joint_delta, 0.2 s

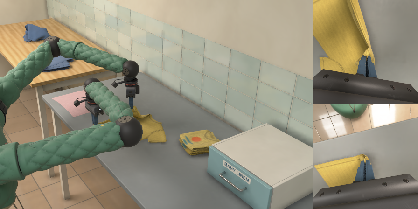R joints 98 4 -91 105 97 -87 84, 557 258 51, 0 0 -100, -30 95 0, 3. L joints 116 53 -112 106 104 -85 35, 758 306 102, 0 0 -100, 25 97 0, 4. Torso joints 463. Base. Camera 364 -1455 1020, 26 85 -45, 96 -29 1

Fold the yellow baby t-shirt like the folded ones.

R500490501493500500504502 L502522501505495490486502 B500500500
